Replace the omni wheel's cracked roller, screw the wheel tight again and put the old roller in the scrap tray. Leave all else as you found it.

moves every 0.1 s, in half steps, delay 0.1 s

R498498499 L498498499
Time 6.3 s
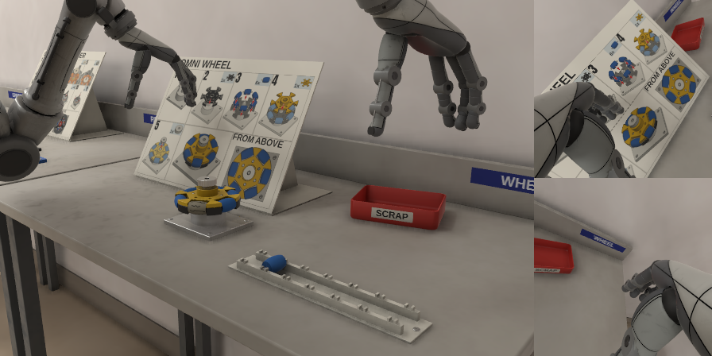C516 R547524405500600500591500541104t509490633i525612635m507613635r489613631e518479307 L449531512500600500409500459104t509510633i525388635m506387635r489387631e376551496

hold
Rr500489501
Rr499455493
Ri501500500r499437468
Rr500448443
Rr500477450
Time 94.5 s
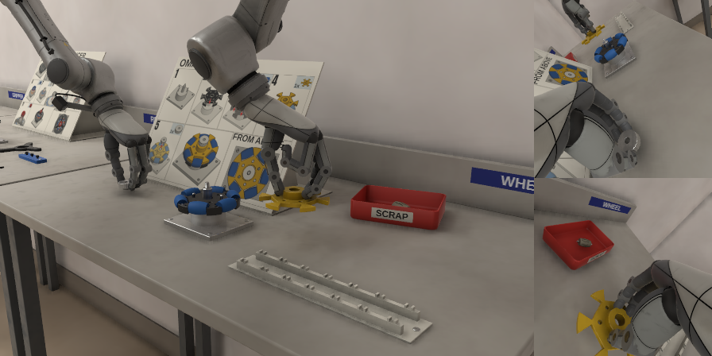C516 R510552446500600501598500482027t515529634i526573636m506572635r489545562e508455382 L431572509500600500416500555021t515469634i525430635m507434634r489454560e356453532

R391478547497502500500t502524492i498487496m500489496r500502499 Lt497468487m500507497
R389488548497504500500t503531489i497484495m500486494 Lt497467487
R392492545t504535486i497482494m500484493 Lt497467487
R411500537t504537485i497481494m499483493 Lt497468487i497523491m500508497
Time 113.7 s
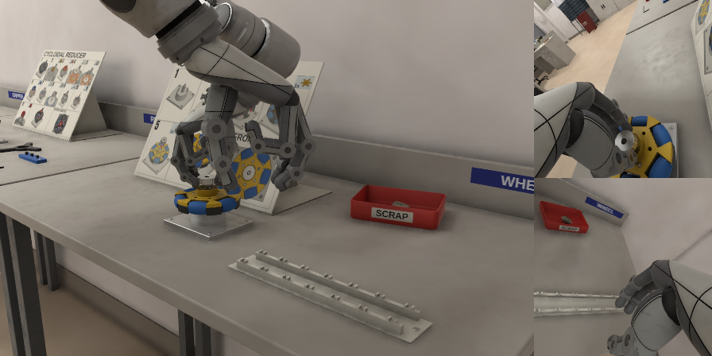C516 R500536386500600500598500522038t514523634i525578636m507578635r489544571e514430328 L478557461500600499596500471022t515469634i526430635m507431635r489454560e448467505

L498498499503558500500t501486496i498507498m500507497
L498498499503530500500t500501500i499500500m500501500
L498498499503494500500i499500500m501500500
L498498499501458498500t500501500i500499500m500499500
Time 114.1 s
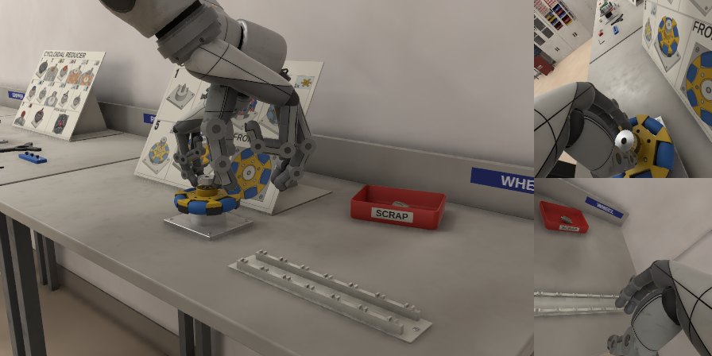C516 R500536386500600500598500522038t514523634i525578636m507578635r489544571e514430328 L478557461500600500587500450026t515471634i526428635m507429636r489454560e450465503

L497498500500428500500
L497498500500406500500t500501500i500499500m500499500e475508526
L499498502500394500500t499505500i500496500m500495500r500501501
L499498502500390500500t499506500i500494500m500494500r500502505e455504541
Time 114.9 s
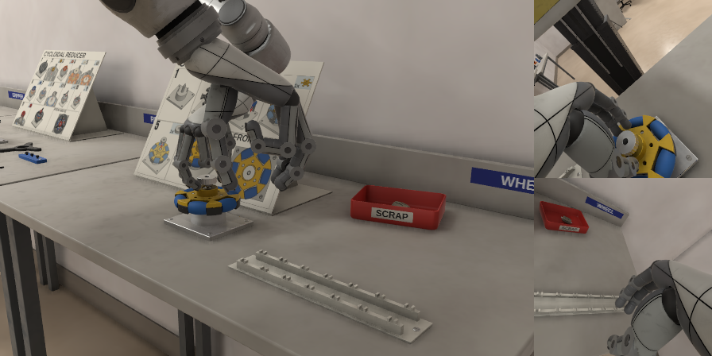C516 R500536386500600500598500522038t514523634i525578636m507578635r489544571e514430327 L478557461500600501563499578038t514477634i526422635m507422636r489457569e432466519

L496498502498390499500
L497498500498390499500r500500501e426468537
L497500500498406499500
L498496499500430497500
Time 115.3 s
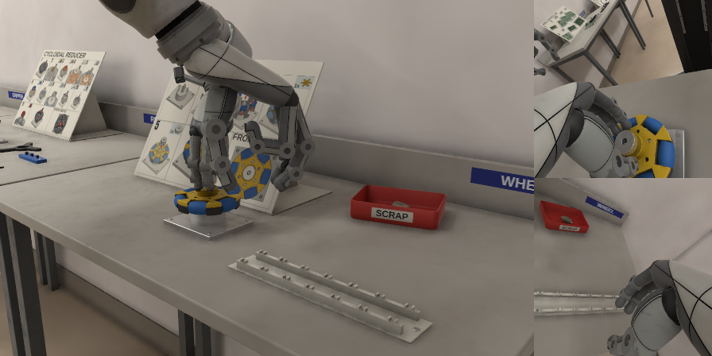C516 R500536387500600500598500522038t514523634i525578636m507578635r489544571e514430328 L478557462499600501493499600037t514476634i526423635m507422636r489457571e418459526

L497498498500444497500e479458504
L498500499500448497500
L497498500500452497500
L494498495498458499500e472512514
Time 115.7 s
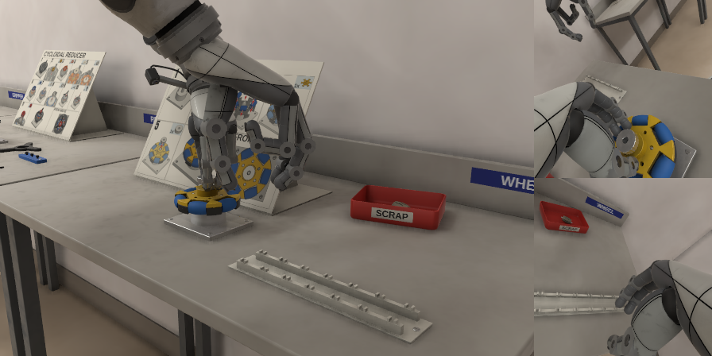C516 R500536386500600500598500522038t514523634i525578636m507578635r489544571e514430328 L478557462499600501456499590037t514476634i526423635m507422636r489457571e416450526

L492498491498462499500
L494500495500460497500
L496500499500460497500
L497500500500460497500t500499500i500501500m500501500
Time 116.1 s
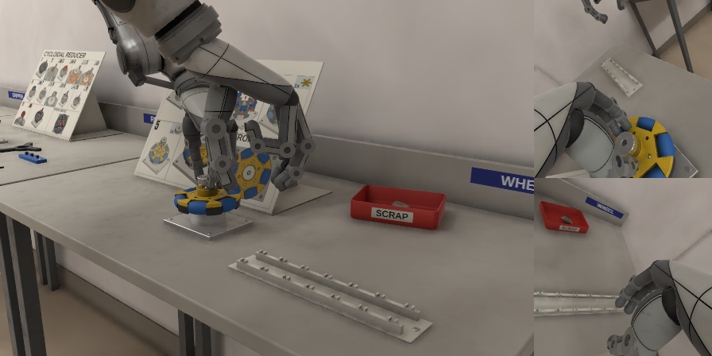C516 R500536387500600500598500522038t514523634i525578636m507578635r489544571e514430328 L477557462499600500432499573037t514476634i526423635m507422636r489457571e404464532

L498500499500452497500t501496500i500504500m500505500
L498500496501442498500t501495500i500505500m500506500
L500498497501450498500t501495500i500505500m500506500
L500498497500472497500t501496500i500505500m500506500
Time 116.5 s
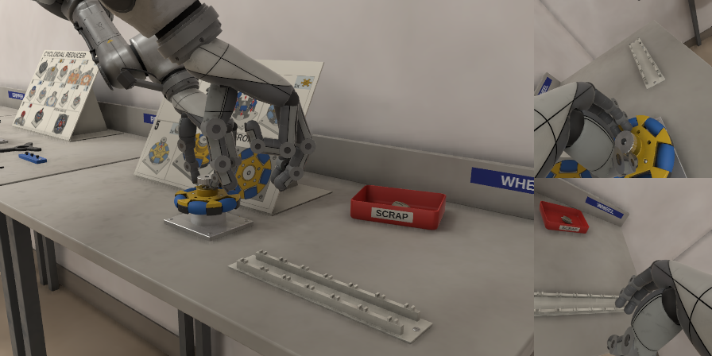C516 R500536387500600500598500522038t514523634i525578636m507578635r489544571e514430328 L478557462499600500411499545028t515472634i526428635m507428636r489457571e397479534

Li499502499m500502499
Lt502476492i498511496m500511495r500500498
Lt505458481i497520493m499519490r500500497
Lt507449472i497525490m499524487r500500497
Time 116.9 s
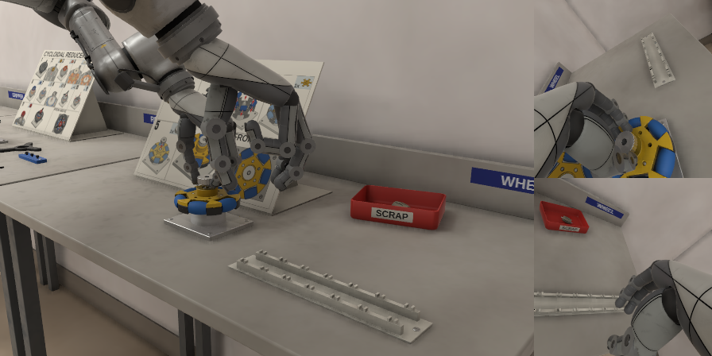C516 R500536387500600500598500522038t514523634i525578636m507578635r489544571e514430328 L478557462500600500409500541023t515469634i526431635m507431635r489457569e396481534

Lt507451473r500500497
L498498496500520500500t507451473i495525489m497525487r500500497
L498498493502548501500t506453476i493522491m494524489r500500497
L498498493500558500500t505460481i493519493m493521491r500499497e541422496
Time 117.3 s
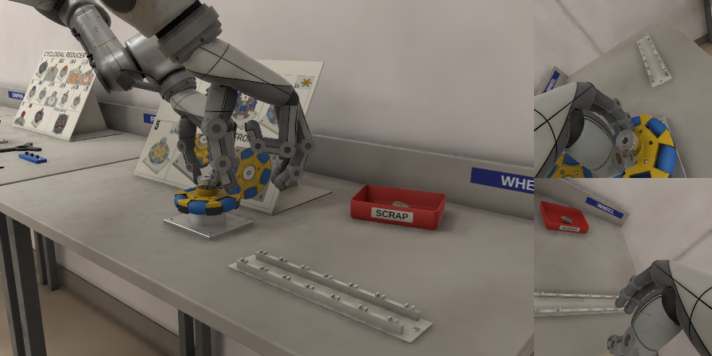C516 R500536387500600500598500522038t514523634i525578636m507578635r489544571e514430328 L478557462500600500416500555022t515469634i528432635m512430634r489456566e398476534

L498498493500554500500t504466486i495515495m494517493r500499497
L498498496500550500500t504473490i497512496m497513495r500499497
L499498494499548502500t503477492i498511497m500510496r500499497
L500498497499546502500t503479494i499510498m500510497e591390451
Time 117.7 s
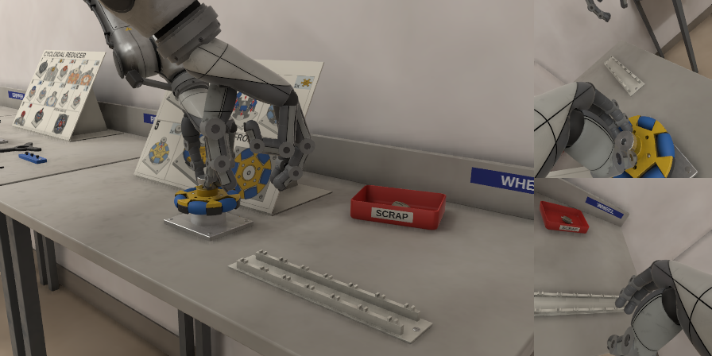C516 R500536387500600500598500522038t514523634i525578636m507578635r489544571e514430328 L477557462500600499442500582023t515470634i525431635m506431635r489455562e409458530

L500498500503540500500t503474492i498512497m500511496r500499499
L500498497503534500500t504468488i498515495m500514494r500499499
L500498497502532501500t504468487i497517494m500515493
L500498497500534503500t504469488i498516495m500514494
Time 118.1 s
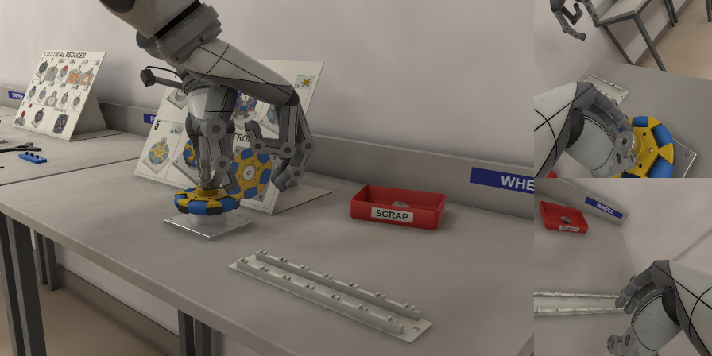C516 R500536386500600500598500522038t514523634i525578636m507578635r489544571e514430328 L478557462500600500465500594022t515470634i526431635m506431635r489454560e417450526

L500498497502534501500t504468488e506538505
L498498496500534500500t504469488m499515494
L498498496500544500500t503470489i497515495m499514494e521536496
L498498496502572501500t503472490i497513496m499513495
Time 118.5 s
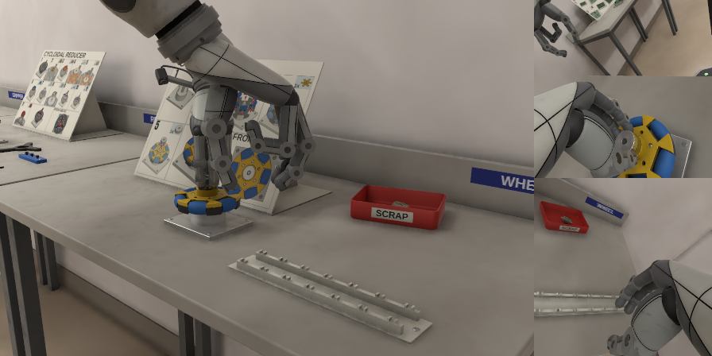C516 R500536387500600500598500522038t514523634i525578636m507578635r489544571e514430328 L478557462500600500491500600022t515469634i527431635m506431635r489454560e418457526

L500498497502598501500t503474491i497512496m500512495e565544472
L500498497499610502500t503475491
L500498497500610503500t503475492m500511496e583530451
L498498496502610501500t503475492e583518445
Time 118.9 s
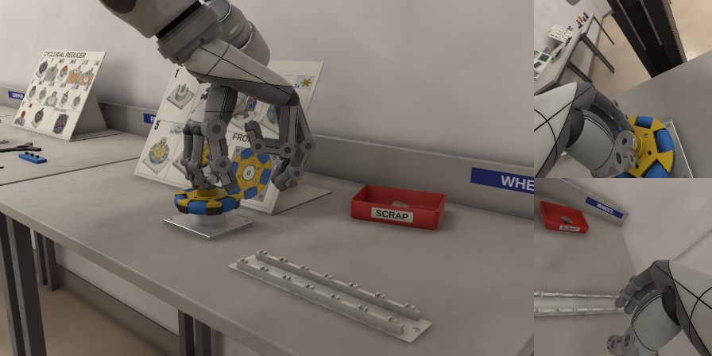C516 R500536387500600500598500522038t514523634i525578636m507578635r489544571e514430328 L478557462500600499560501580023t515469634i526430635m506431635r489454560e431465520

L498498496503610500500t503473490i498514495m500512495
L498498499503610500500t503473490e572506442
L498498499503610500500t503472490m500512495
L498498499503610500500t503468488i497515495m499514494e555498449
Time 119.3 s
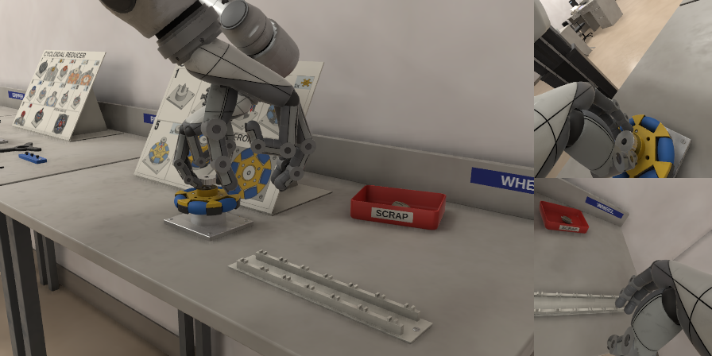C516 R500536386500600500598500522038t514523634i525578636m507578635r489544571e514430328 L478557462500600499599500513022t515470634i527431635m507431635r489454560e444466509

L498498499503604500500t504467487m499515493
L498498499503590500500t503467487
L498498499503568500500t502480494i498510497m500509497
L498498499503538500500t500497500i500502500m500501500
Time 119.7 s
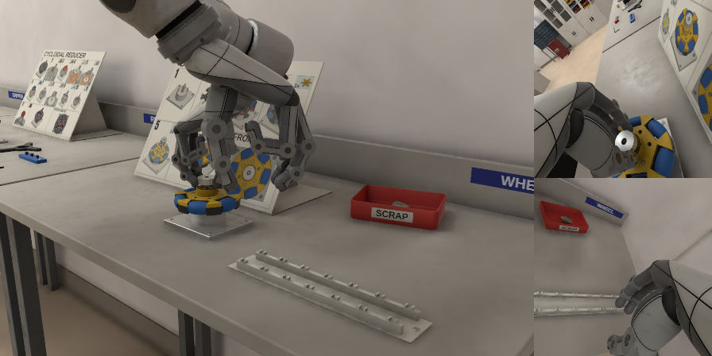C516 R500536386500600500598500522038t514523634i525578636m507578635r489544571e514430328 L478557462500600499588500452022t515469634i526430635m506431635r489454560e450465503

L498498499501504498500t500501500i501500500m500499500
L498498499501468498500i500499500e500498500
L498500499500438500500t500500499m500499500
L498498499500412500500t500501500i499499500
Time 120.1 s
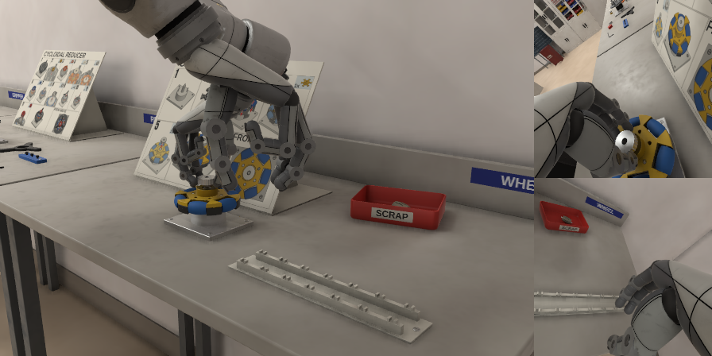C516 R500536386500600500598500522038t514523634i525578636m507578635r489544571e514430328 L478557461500600500595500468027t515472634i527428636m506429636r489454560e449465504

L497498500500396500500t499504500i500497500m500496500e466508534
L499498502500390500500t499506500i500494500m501494500r500502504
L499498502498390499500t499504500r500501506e449502547
L497498500498390499500t500501500i499498500r500501506
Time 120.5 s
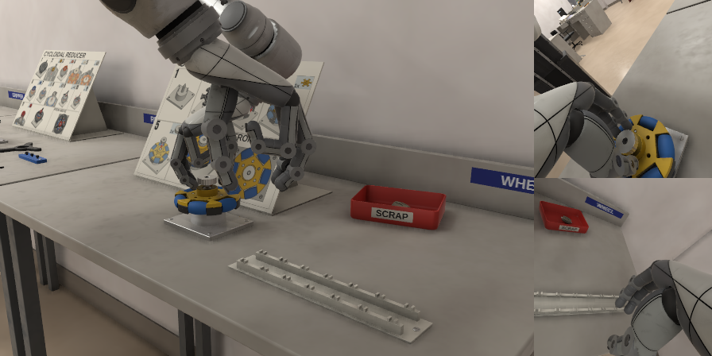C516 R500536386500600500598500522038t514523634i525578636m507578635r489544571e514430327 L478557461500600501591499542037t514477634i526423636m506423636r489455564e441466512

L496498502498392499500r500501506e428496553
L498498503498392499500r500501505
L497498500498390499500r500501504e425480545
L497500500498390499500
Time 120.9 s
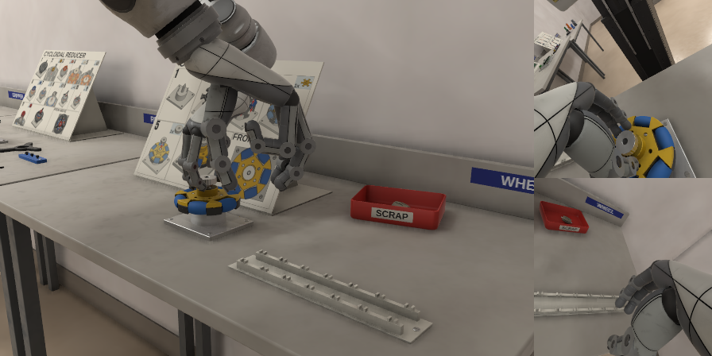C516 R500536387500600500598500522038t514523634i525578636m507578635r489544571e514430328 L478557462499600502534499594037t514476634i526423636m507423636r489456570e426463523

L498498499497400498500e438462528
L496498499497424498500
L497496498500446497500
L498498499500456497500
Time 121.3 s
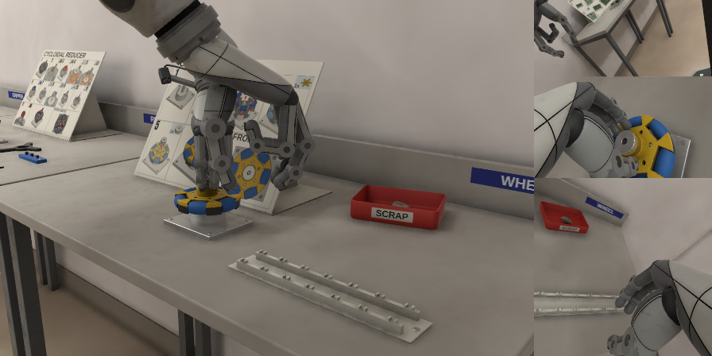C516 R500536387500600500598500522038t514523634i525578636m507578635r489544571e514430328 L478557462499600501477499597037t514476634i526423636m507423636r489457571e417454526

L498500499500456497500
L497500500500458497500e502466491
L495496494498464499500
L492498491498466499500
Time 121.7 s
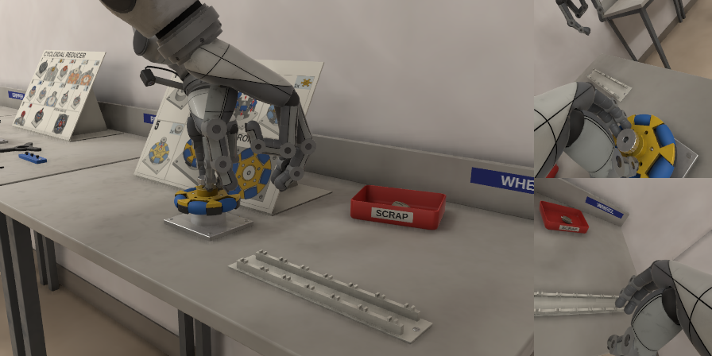C516 R500536386500600500598500522038t514523634i525578636m507578635r489544571e514430328 L478557462499600500449499586037t514476634i526423636m507423636r489457571e415449526

L494500495500466497500
L496500502500466497500
L497498500500466497500
L500500497501464498500t500499500i500502500m500502500
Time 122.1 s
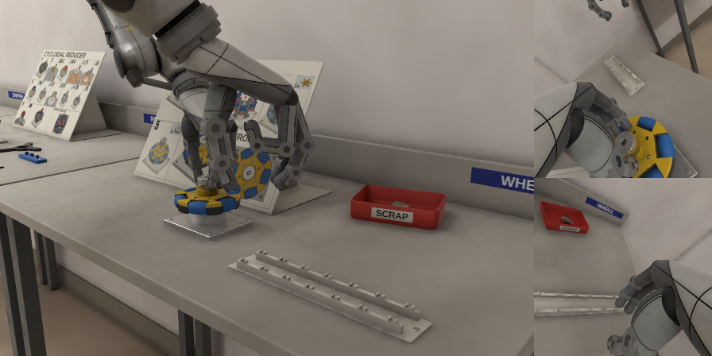C516 R500536387500600500598500522038t514523634i525578636m507578635r489544571e514430328 L477557462499600500430500571037t514476634i526423636m507423636r489457571e403465532

L500500497501454498500t501495500i500506500m500506500
L500500497501444498500
L498498499500456497500t501496500i500506500m500506500
Lt500501500i500502500m500502500
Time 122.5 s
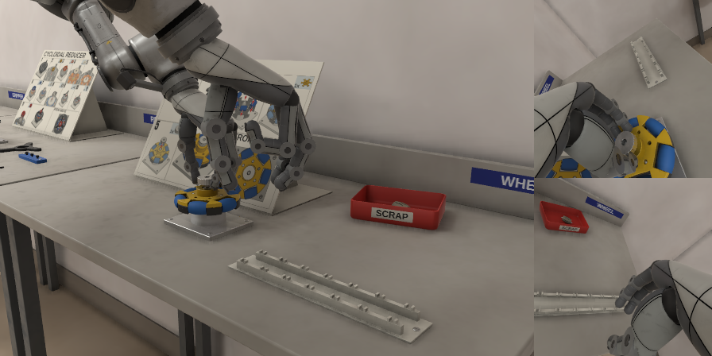C516 R500536387500600500598500522038t514523634i525578636m507578635r489544571e514430328 L478557462499600500410499544027t515472634i526429636m507429636r489457571e397479534

L498498496501518498500t501487497i499507498m500506497r500500499
L497500498500548500500t504467488i498516494m499515493r500500497e530438498
L498498499500558500500t507452475i496525489m499523488
L500496497500552500500t507451473i496525489m499524488r500500497
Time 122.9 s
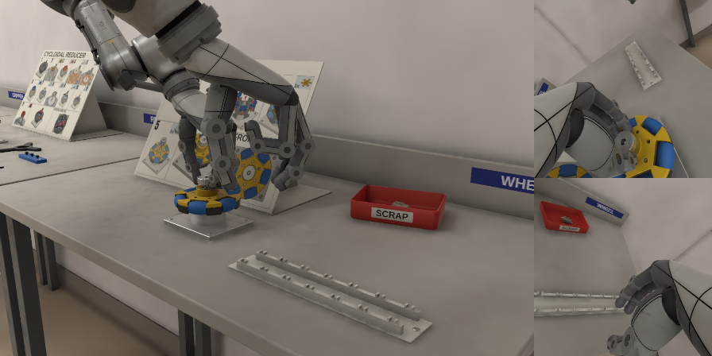C516 R500536387500600500598500522038t514523634i525578636m507578635r489544571e514430328 L477557462500600500424500565022t515469633i525431635m506431634r489457569e401470533

L500496497500548500500t507451474i496527489m499525488r500500497
L499498494499546502500t506452474m501524488r500500497
L503498500502544501500t506454476i498526490m501523489r500500497e598384445
L502498501503538500500t505458480i499522492m497520490r500499497e566428460
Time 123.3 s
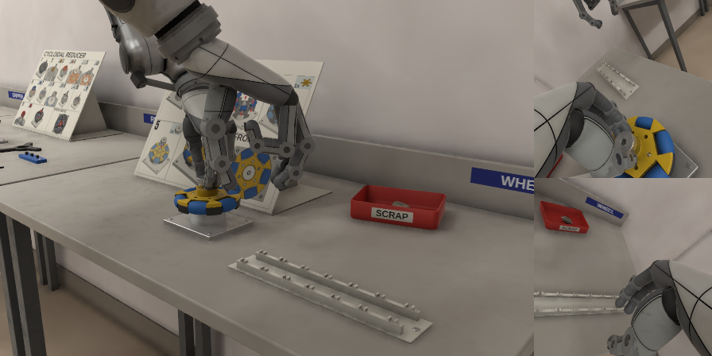C516 R500536387500600500598500522038t514523634i525578636m507578635r489544571e514430328 L477557462500600499450501586022t515470634i523431635m508431635r489457565e415450527

L500498500503534500500t503465486i500518494m498516493r500499497
L500498497502532501500t502473490i500515495m498513494r500499497
L500498497500532503500t501478493i498512496m499510496r500499498
L500498497500534503500t500482495i498509497m500508497
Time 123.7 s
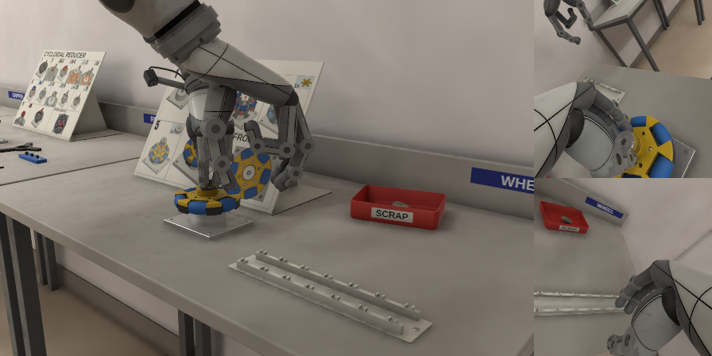C516 R500536387500600500598500522038t514523634i525578636m507578635r489544571e514430328 L478557462500600500471500596022t515469634i526431636m506431635r489455561e417452526

L500498497500534500500t500483495r500498499
L500498497500544500500t501477493i498513496m500511496
L498498499502572501500t502468488i498516494m500515494e541546486
L500498497502598501500t503462484i497519493m500518492
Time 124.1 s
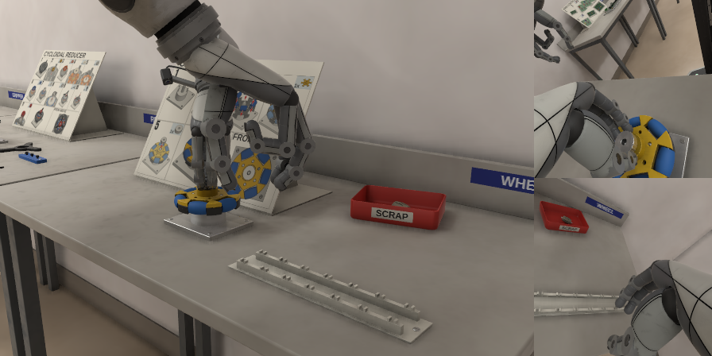C516 R500536386500600500598500522038t514523634i525578636m507578635r489544571e514430328 L478557462501600500506500600022t515470634i526431635m506431635r489453560e420460526

L500498497499608502500t503463485e579538460
L500498497499610502500t503464484
L500498497502612501500t503464485m499517492e584516444
L500498497503610500500t502467487i497517494m499516493
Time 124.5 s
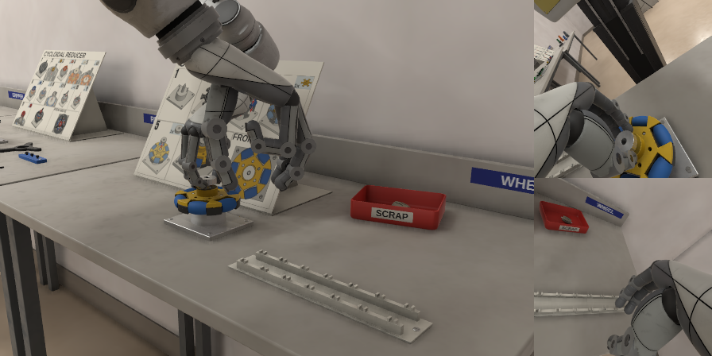C516 R500536387500600500598500522038t514523634i525578636m507578635r489544571e514430328 L478557462501600499575500566022t515469634i526431635m507431635r489453560e435466517

L498498496503610500500t502469488i497516494m499515493e571510444
L498498499504610501500t501472489i497515495m499514494
L498498499504610501500t501474491i497513496m499512495e556496447
L500498497503604500500t501475491i498513496
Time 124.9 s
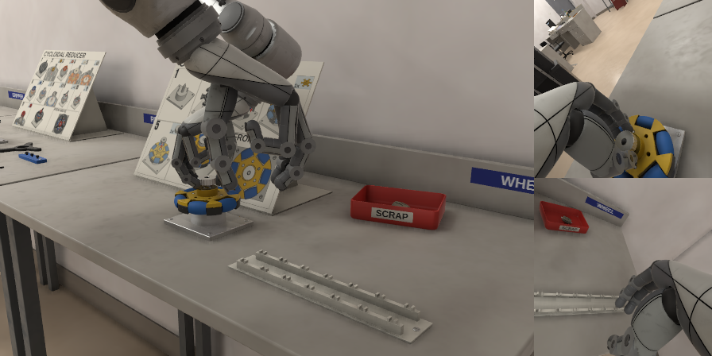C516 R500536386500600500598500522038t514523634i525578636m507578635r489544571e514430328 L478557462500600499600500494023t515470634i526431635m507431635r489453560e447466507

L500498497503590500500t501475491
L498498499503568500500t500485496i499508498m500508497
L498498499503538500500t500498500i499502500m500502500
L498498499501504498500t500501500i499500500m500499500
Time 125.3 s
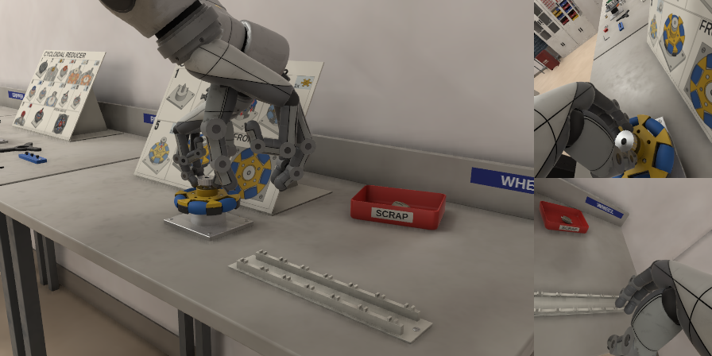C516 R500536386500600500598500522038t514523634i525578636m507578635r489544571e514430328 L478557462500600500585500447024t515470634i527430636m507430636r489453560e450465503

L498498499500468500500i499499500
L498498499500438500500t500500499m500500499e487506513
L498498499500412500500t500501500i500499500m500500499
L498498499500396500500t499504500i500497499m500496500e467508533
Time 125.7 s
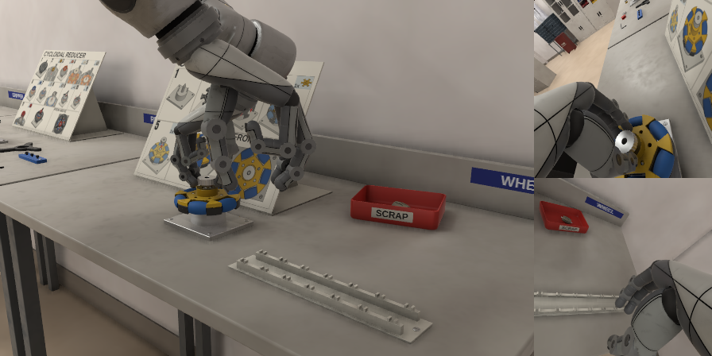C516 R500536386500600500598500522038t514523634i525578636m507578635r489544571e514430328 L478557461500600500599500484028t515472634i526428636m507428635r489453560e448466506

L497498500500390500500t499506500i500494499m500493500r500502504
L499498502498390499500t499504500m500495500r500503507e449502547
L498500503498390499500t500501500i500498500r500503507
L497498500498392499500r500501506e434492550
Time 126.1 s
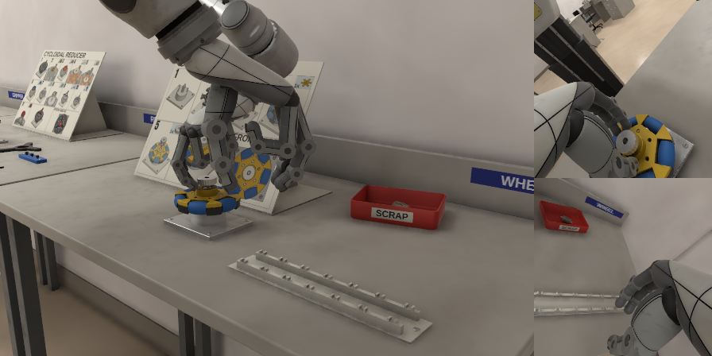C516 R500536386500600500598500522038t514523634i525578636m507578635r489544571e514430328 L478557461500600501581499559038t514477634i526422635m507422635r489456567e437466515

L497498500498390499500r500500504
L497498500498390499500r500500503e425480545
L496498502498390499500
L497496500498400499500
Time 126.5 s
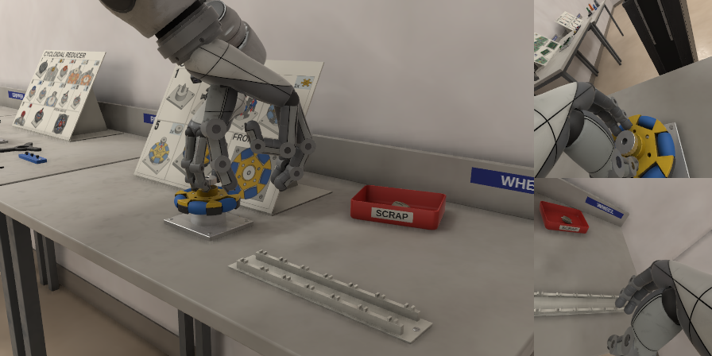C516 R500536387500600500598500522038t514523634i525578636m507578635r489544571e514430328 L478557462499600501515499599037t514476634i526423635m507423635r489457571e423461525

L496496499497424498500e458462515
L497498498498446496500
L498500499500454497500
L498500499501456498500e500460493
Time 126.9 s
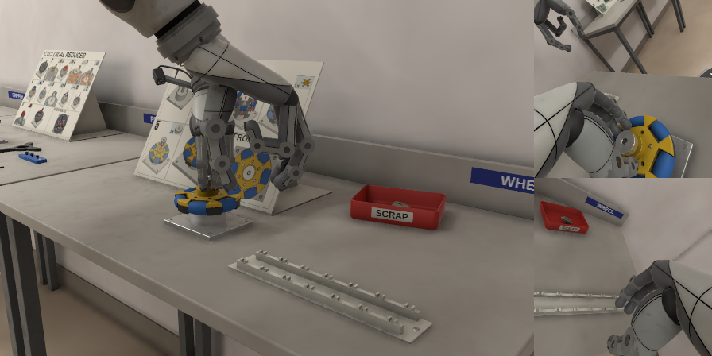C516 R500536387500600500598500522038t514523634i525578636m507578635r489544571e514430328 L478557462499600500469500595037t514476634i526423635m507423635r489457571e417452526

L497498500501458498500e489480501
L494496495498460499500
L492500494498462499500
L494500495500462497500
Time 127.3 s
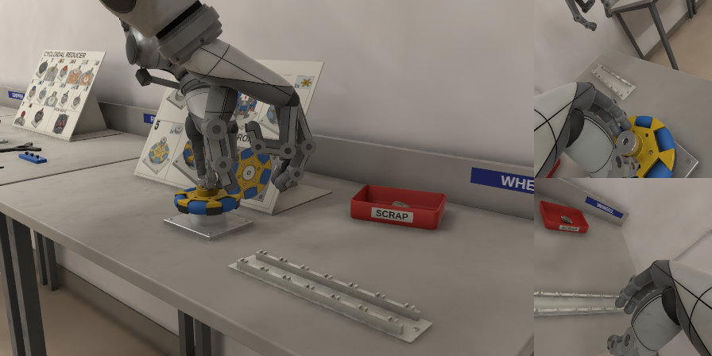C516 R500536386500600500598500522038t514523634i525578636m507578635r489544571e514430328 L478557461499600500443499582037t514476634i526423635m507423635r489457571e410456529

L497500498500462497500
L498498499500462497500
L498500499500454497500t500497500i500504500m500504500
L498500499501442498500t501493500m500507500
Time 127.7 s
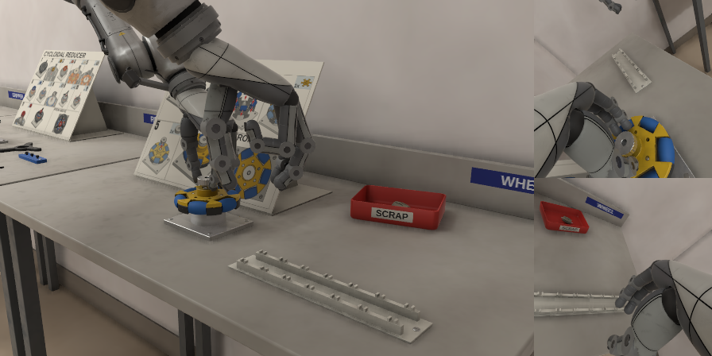C516 R500536387500600500598500522038t514523634i525578636m507578635r489544571e514430328 L478557461499600500421499562036t514476634i526424635m507423635r489457571e400472533

L498500499501450498500t501491500i500505500m500505500
L498498499500472497500t500497500i500504500m500505500
L500498497t500503500i500504500m500504500
Lt500496499i499501499m500502499
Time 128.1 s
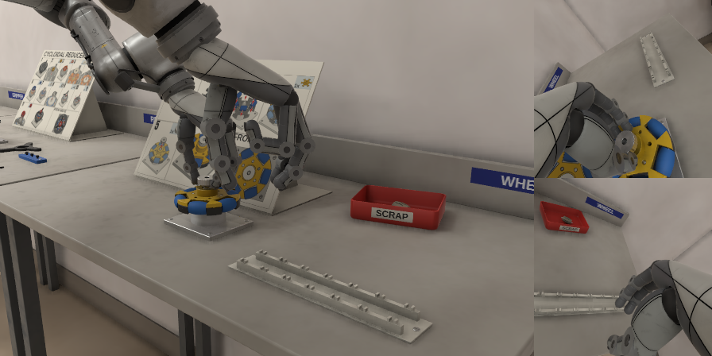C516 R500536387500600500598500522038t514523634i525578636m507578635r489544571e514430328 L478557462500600499409500541027t515472634i526429635m507429636r489457571e396480534

Lt503474492i498511497m499510495r500500498
Lt506455480i497519493m499518491r500500497
Lt507448472i497524490m499523488r500500497
L500498497500520500500t507450473i496524490r500500497
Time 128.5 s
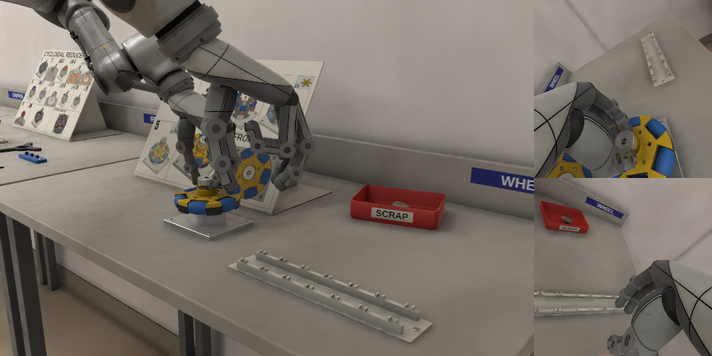C516 R500536387500600500598500522038t514523634i525578636m507578635r489544571e514430328 L477557462500600500409500541022t516468633i527430635m506431634r489457568e396480534

L501498496502548501500t507451473i495525490m499524488r500500497
Re501502498 L501498496500558500500t507452474r500500497e542422495
L501498496500552500500t506455477i498523491m501521490r500500497
L501498498500548500500t505458480i499522492m505516493r500499497
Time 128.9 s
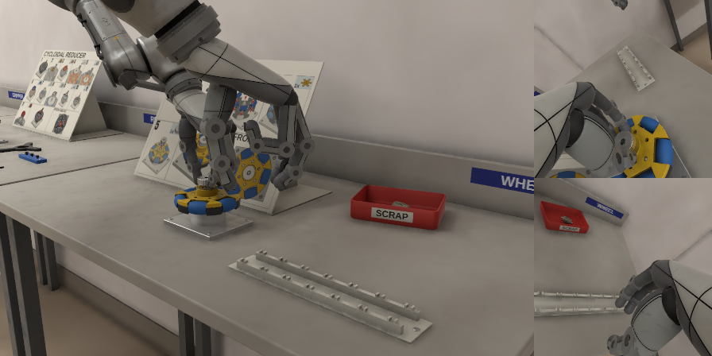C516 R500536387500600500598500522038t514523634i525578636m507578635r489544571e514431328 L477557462500600500428500570020t515468634i524430635m501433634r489457565e402468533

L501498496500548500500t504461482i499520493m505515493r500499497
L501498496500546500500t502466486i498516495m503514494
L501498498502538501500t502469489i498514496m501512495r500499498e590402446
L501498498503532500500t501472490i498512496m501511495
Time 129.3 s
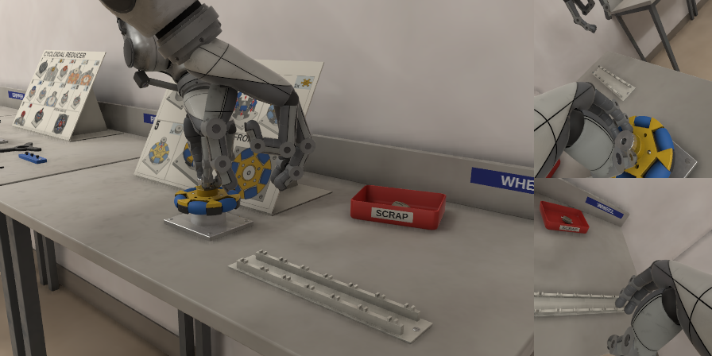C516 R500536387500600500598500522038t514523634i525578636m507578635r489544571e514430328 L478557462500600499454501589022t515469634i527430635m506431635r489455561e417447525

L499498494502530501500t500475491m500511496r500498499e510518500
L498498496502530501500t500476491i497511496m500510496
L500498497500530500500t501471489i497513496m500512495
L498498496500530500500t502466487i497516495m500515494
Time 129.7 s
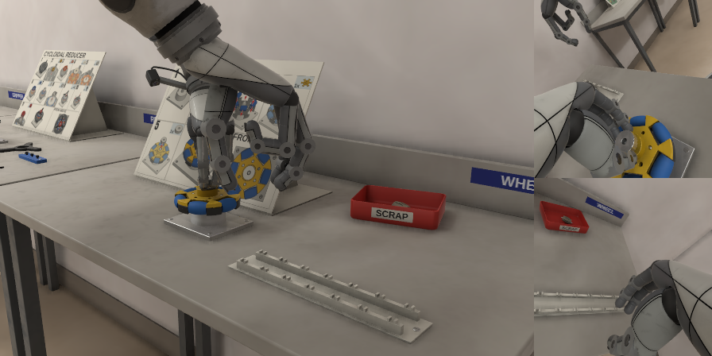C516 R500536387500600500598500522038t514523634i525578636m507578635r489544571e514430328 L478557462501600500473500596022t515469634i526430635m506431635r489453560e417452526

L498498496499530502500t503459481i497520492m500519491
L498498496500544503500t503458480i496521492m499519491e521536496
L498498496502574501500t503460482i496519493m499518492
L498498496500598500500t503461482e566540470
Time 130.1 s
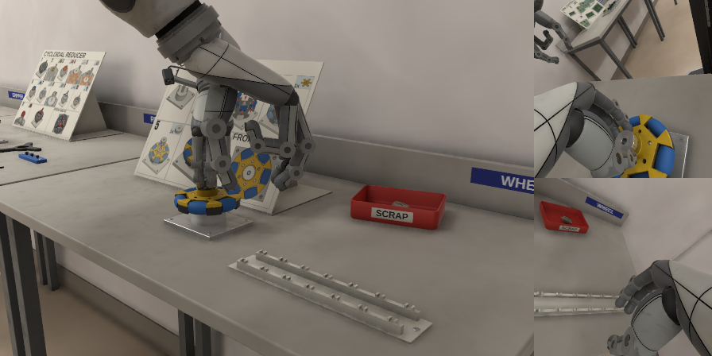C516 R500536387500600500598500522038t514523634i525578636m507578635r489544571e514430328 L478557462500600500508500600022t515469634i526430635m506431635r489453560e421460525

L498498496500610500500t502462484i497518494m500517493
L498498496502612501500t502464485m500516493e585524449
L498498496502610501500t502465485i497517494m500515493
L498498496502610501500t501467487i498516495m500514494e577514443
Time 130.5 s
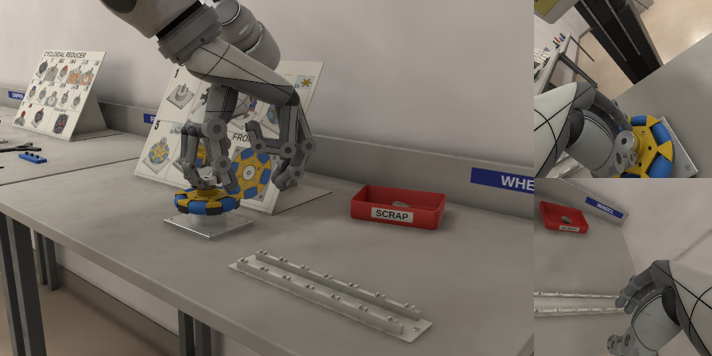C516 R500536387500600500598500522038t514523634i525578636m507578635r489544571e514430328 L478557462501600499576500565022t515469634i526430635m507431635r489453560e435465517

L498498496502610501500t501469488i498515495
L497498498504610501500t501469488m500513494e564500443
L497498498503610500500t500471489i497514495m500513495
L498498499503604500500t500471489e539492459
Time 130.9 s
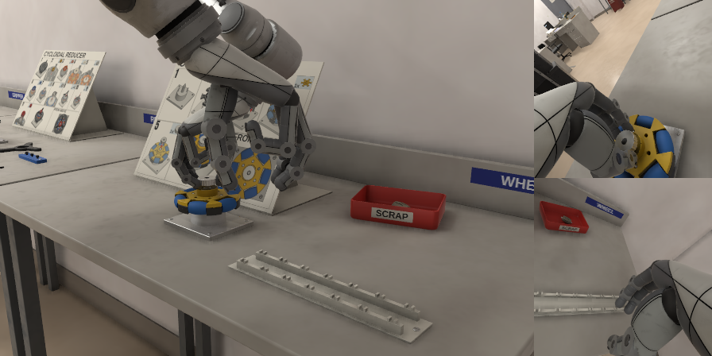C516 R500536386500600500598500522038t514523634i525578636m507578635r489544571e514430328 L478557461500600499600500492022t515469634i527430635m507431635r489453560e447466507

L498498499503588500500t500471489m499513495
L498498499503564500500t500483495i498508498m499507497
L498498499503534500500t500499500i500501500m500501500
L497498500501500498500t500501500i500499500m501500500
